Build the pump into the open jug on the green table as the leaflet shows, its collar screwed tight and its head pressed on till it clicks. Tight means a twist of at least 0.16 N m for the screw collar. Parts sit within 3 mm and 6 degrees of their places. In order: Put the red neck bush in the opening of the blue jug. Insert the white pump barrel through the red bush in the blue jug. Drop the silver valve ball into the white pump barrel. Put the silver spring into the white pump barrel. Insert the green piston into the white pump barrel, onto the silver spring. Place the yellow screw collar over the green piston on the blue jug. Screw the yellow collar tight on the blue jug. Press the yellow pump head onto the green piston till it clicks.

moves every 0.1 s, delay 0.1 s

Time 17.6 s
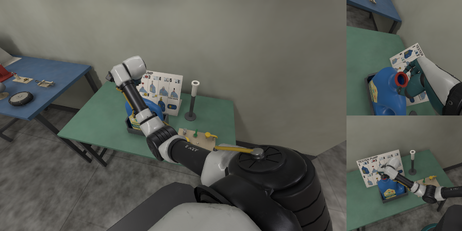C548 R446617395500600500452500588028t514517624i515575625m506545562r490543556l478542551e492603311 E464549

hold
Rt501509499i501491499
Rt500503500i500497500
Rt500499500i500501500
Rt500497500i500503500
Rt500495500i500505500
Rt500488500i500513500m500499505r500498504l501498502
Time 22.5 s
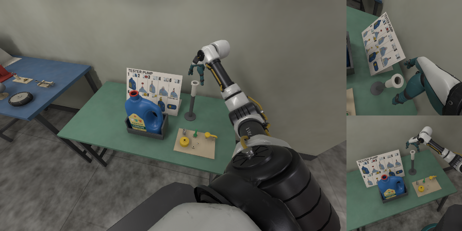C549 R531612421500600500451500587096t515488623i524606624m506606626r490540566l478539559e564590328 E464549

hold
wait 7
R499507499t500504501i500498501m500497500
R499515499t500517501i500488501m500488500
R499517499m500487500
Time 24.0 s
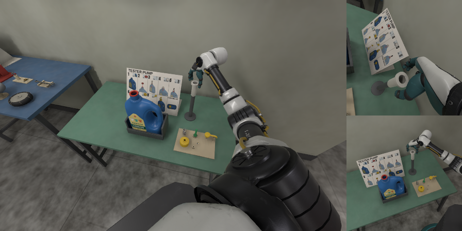C549 R531620421500600500451500587070t515506624i524591625m506591625r490540566l478539559e563593326 E464549

Ri500497500m500497500
Rt500506500i500495500m500495500
Ri500495500m500495500
Rt500506500i500495500m500495500
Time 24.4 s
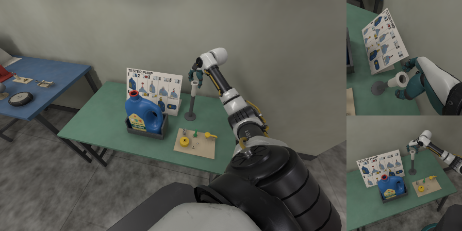C549 R531620421500600500451500587060t515510624i524585625m506585625r490540566l478539559e563593326 E464549

Rt500505500i500495500m500495500
Rt500504500i500495500m500495500
Rt500504500i500495500m500495500
Rt500504500i500495500m500495500
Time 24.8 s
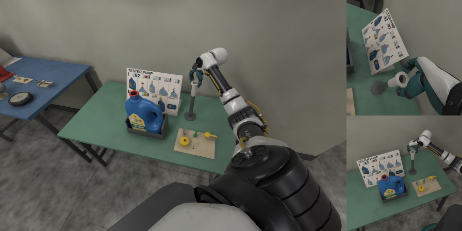C549 R531620421500600500451500587048t515515624i524579625m506579625r490540566l478540559e563593326 E464549

Ri500495500m500495500
Rt500504500i500495500m500495500
Rt500499500i500499500m500495500
Rt500501500i500499500m501500500
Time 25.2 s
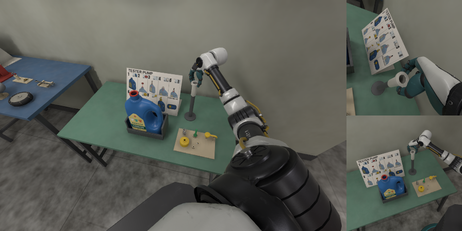C549 R531620421500600500451500587043t515516624i524575626m506574625r490540566l478540559e563593326 E464549

Rt500509499i499496499m500498499r500500499l500500499
Rt501518497i499492498m500494498r500500497l500500497
Rt502521496i499490498m500491497l501500497
R500496499i499490498r500500497
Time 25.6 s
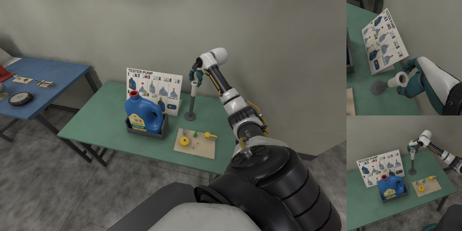C549 R531620421500600500451500587040t515519624i524574625m506573625r490540563l478540557e563593326 E464549

R500487499t502520496i499489498m500490497r500500497l501501498
R499475498l501501498
R499461498r500500497l500500498
R499451499l500500498
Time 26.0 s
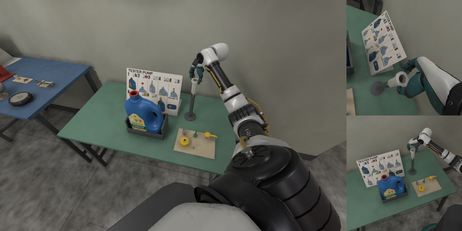C549 R531611421500600500451500587040t515518624i524574625m507573625r490540560l479540554e563590328 E464549

R498445499r500501497l500500498
R498444498
R499443498m499491498l500501498
R499443498
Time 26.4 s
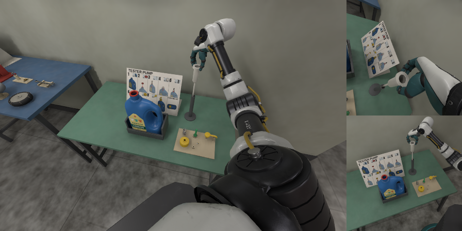C549 R531587422500600500451500587040t515518624i524574625m506573625r490541557l479541552e558581335 E464549

R500443498r500501499
R500444497
R499443497
R497443498500500500500r499501499l500501500
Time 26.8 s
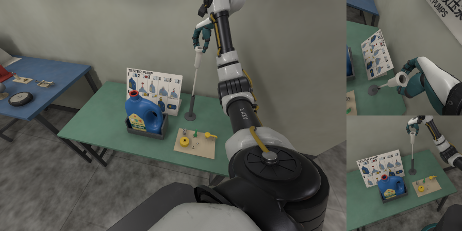C549 R531564421500600500451500587040t515518624i524574625m506573625r490542557l478541551e546568342 E464549

R491444498
R483446497
R472452497
R462459499
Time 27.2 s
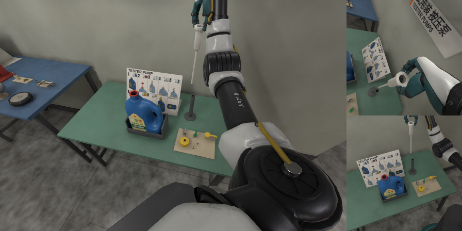C549 R524542421499600500451500587040t515518624i524574625m506573625r490542556l478542551e530548346 E464549

R453472499
R448484498
R446492496
R445495493
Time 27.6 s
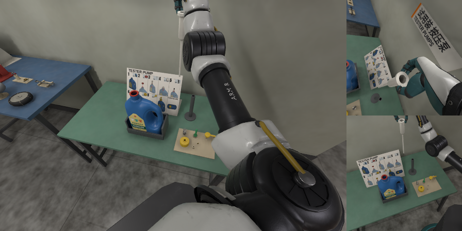C549 R502534421500600500451500587040t515518624i524574625m506573625r490542556l478542551e515538343 E464549

R446497488
R447498484
R449498481
R449499478
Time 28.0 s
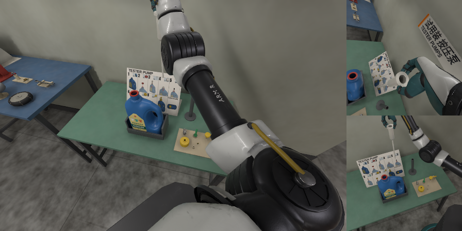C549 R480533415500600500451500587040t515518624i524574625m506573625r490542556l478542551e501539339 E464549

R450500475
R452501473
R455501472
R459501472
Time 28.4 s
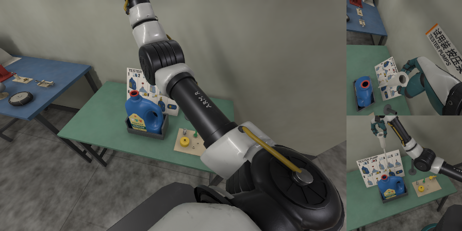C549 R459534404500600500451500587040t515518624i524574625m506573625r490542556l478542551e489543332 E464549

R465501474
R473501478
R483507484
R491510490
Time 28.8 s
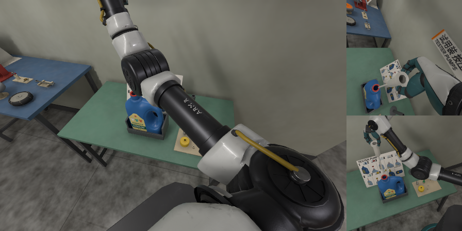C548 R447536395500600500451500587040t515518624i524574625m506573625r490542556l478542551e481547327 E464549

R497507495
hold
R500498498
hold
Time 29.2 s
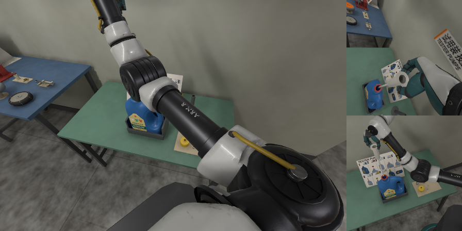C549 R446539394500600500451500587040t515518624i524574625m506573625r490542556l478542551e481549327 E464549

R499500498
R500508498
R500518498
R500529499
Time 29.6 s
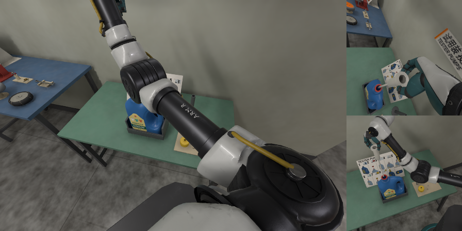C548 R446543395500600500451500587040t515518624i524574625m506573625r490542556l478542551e481553327 E464549

R499537499
R498544498
R498548497
R498549497
